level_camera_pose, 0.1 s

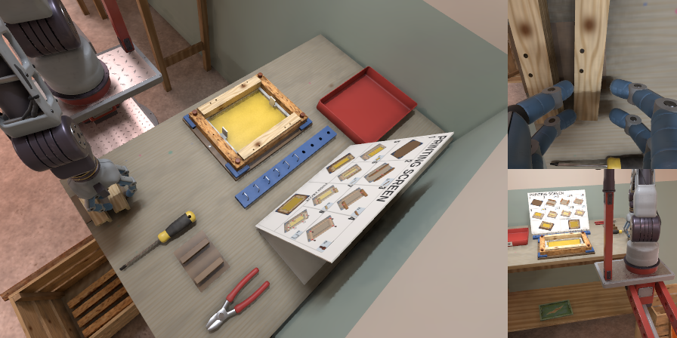R -292 633 215, 0 100 1, 77 0 64, 38, tips 18 -27 147, 18 27 146, -18 27 146, -18 -27 146. Base. Camera 1505, 9 90 43, 100 -10 0
R427658304500600501577500564038t500500500i500500500m500500500r500500500 B500500500

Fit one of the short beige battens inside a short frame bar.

R427658304500600501578500562038i500499500m500499500
